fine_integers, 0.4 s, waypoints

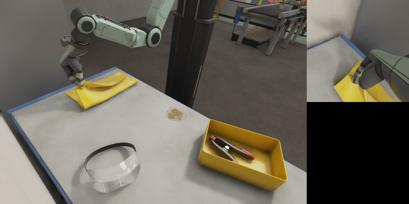R 661 -78 99, 5 32 -95, 27 -92 -30, 0, tips 21 41 149, 23 60 149, 8 54 76, -13 51 68. Camera 922 573 525, -60 -49 -64, -67 74 5
66086,-7840,9916,-27952,-3761,-1387,0,2146,4117,14871,2294,6044,14908,820,5380,7578,-1349,5119,6771

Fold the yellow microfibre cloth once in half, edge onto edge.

66991,-12421,6045,-26276,-5960,-726,0,2399,7692,13322,2863,3051,13289,815,5394,7627,-1346,5101,6783
